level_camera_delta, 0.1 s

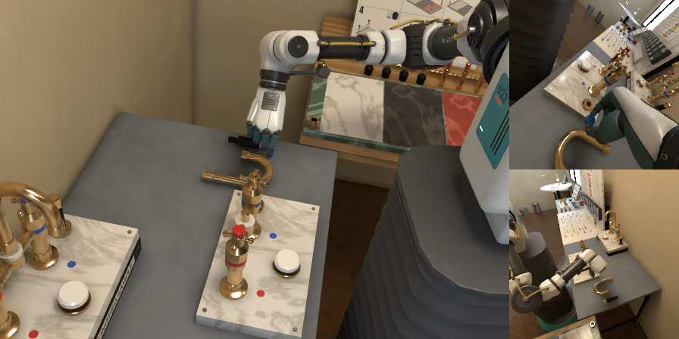R 101 804 922, 0 100 0, -16 0 -99, 8, tips 15 31 124, 16 62 126, 6 45 63, -10 43 56, -22 42 51. Base. Camera 938, 6 69 73, 100 -8 0

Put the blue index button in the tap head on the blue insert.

R484466486500502500492t501510497i501489497m500500500r500500500l500500500 B500500500
